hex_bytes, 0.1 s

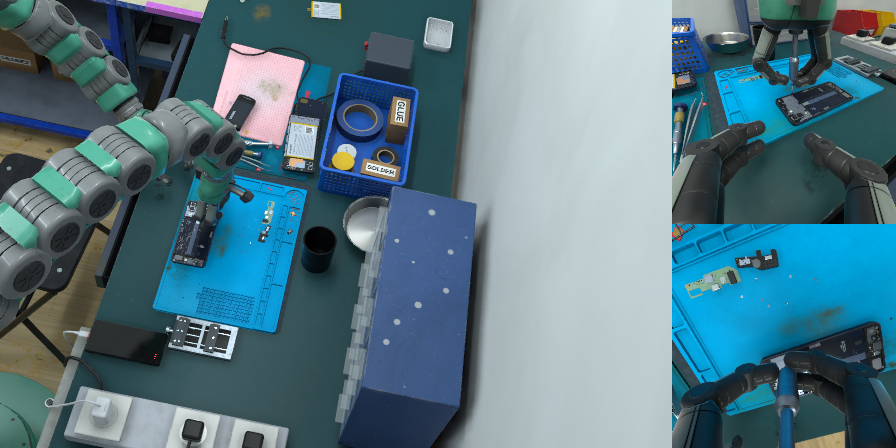R -66 1492 951, -1 100 -1, -43 -1 -90, 6, tips 0 -13 129, 12 8 131, -12 12 131. L -158 1479 1041, 66 52 -55, -64 0 -77, 40, tips 0 29 145, 12 -28 146, -12 -28 147. Camera 1531, 11 84 53, 99 -13 0

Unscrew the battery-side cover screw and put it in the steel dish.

7FF7FF8007FF803636F798008127F680082F7F78007E47EE8008007FF800800800AED800800800800800800800800800
